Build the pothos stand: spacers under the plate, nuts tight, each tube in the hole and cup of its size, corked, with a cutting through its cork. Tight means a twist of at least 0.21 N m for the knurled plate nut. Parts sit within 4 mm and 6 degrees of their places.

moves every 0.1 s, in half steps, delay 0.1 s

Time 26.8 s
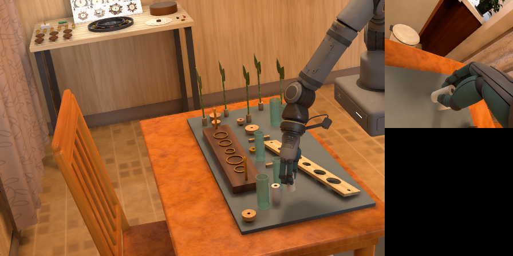C526 R543691553500600500448500415013t514527604i518551605m504553605e605586591

R495430507500504500500
R492438512500510500500
R485448517500516502500
R478460523500522502500
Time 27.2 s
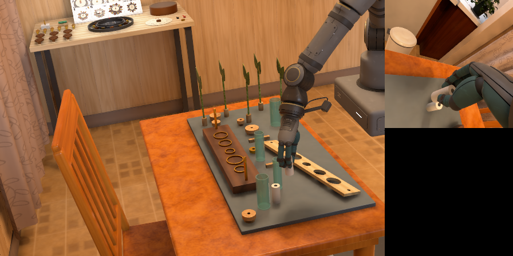C526 R542679554500600500446499416013t514527604i518551605m504553605e608579597

R472468530501530504500
R466478535499536504500
R461482541499540506500
R459486541501540506500
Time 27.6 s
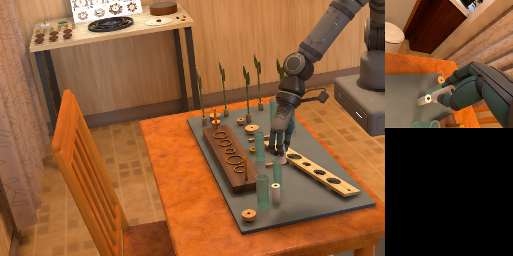C526 R538673558498600500433498426013t514527604i518551605m504553605e610575600

R461486539501538504500e509502494
R464488534501534504500
R471488526501528504500
R477492519501520504500
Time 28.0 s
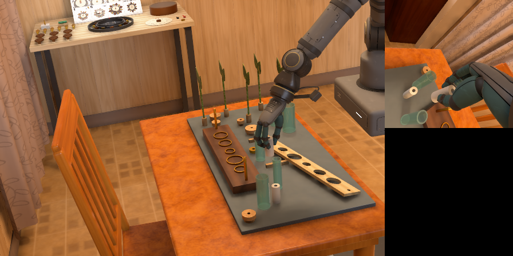C526 R531670565495600501418496443012t514527604i518551605m504553605e612575600

R486494511500514502500
hold
hold
hold
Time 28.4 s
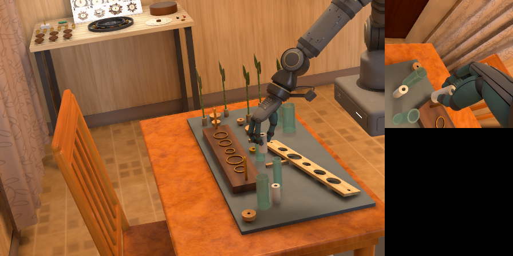C526 R528669567494600502413495452012t514527604i518551605m504553605e613576598

hold
R495500505500502500500
R489502508
R480506514502506500500
R475510517502508500500
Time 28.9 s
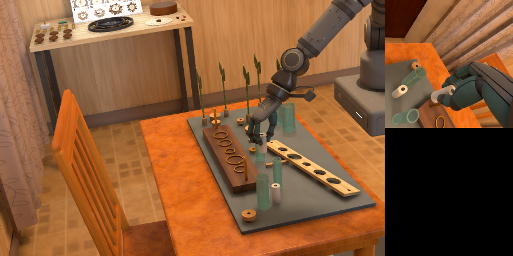C526 R528669568494600502412495453012t514527604i518551605m504553605e613576598

R466512523502510500500
R461514526500512502500
R459514527500512502500
R462512524500512502500m500492497
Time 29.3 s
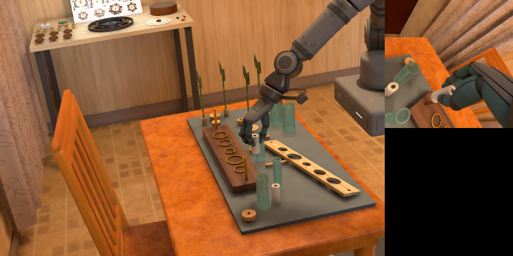C526 R523671571494600503410496457012t514527604i518551605m504553605e610579595

R469512519502508500500
R477510515500506500500
R486510509
R491506506
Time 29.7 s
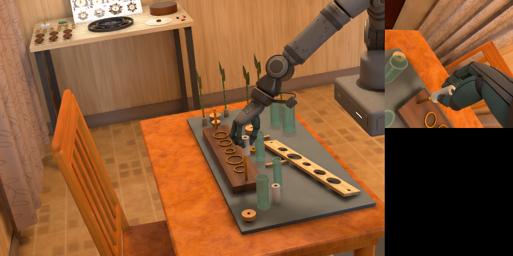C526 R517674574494600504407496462012t514527604i518551605m504553605e606583593

hold
hold
hold
hold
R500500500
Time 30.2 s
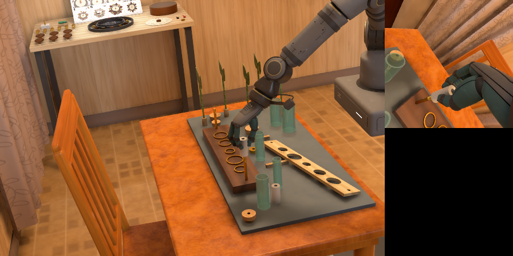C526 R516675575494600504407496463012t514527604i518551605m504553605e605583594

R500502500
R500506500
R500506500
hold
Re504506491
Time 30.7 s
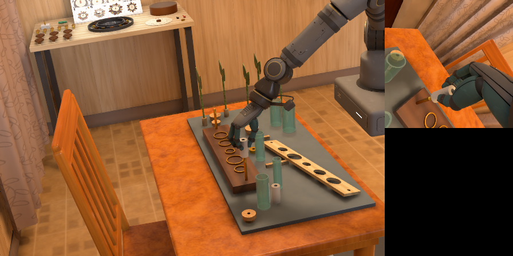C526 R516676575494600504407496463012t514527604i518551605m504553605e604583594

R500500500
hold
hold
hold
